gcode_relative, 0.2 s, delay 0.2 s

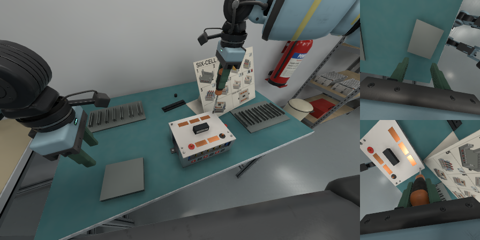R 560 -220 249, 0 1 -100, 99 -13 -1, 29. L 371 195 193, -1 0 -100, -98 -21 1, 52. Base. Head -9 47. Camera 184 -12 478, 67 -10 -73, -15 -99 0

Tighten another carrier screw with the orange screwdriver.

T1 G91 G1 X-0.9 Y0.2 Z1.4 A0.1 B0.1 C22.0 S0.0
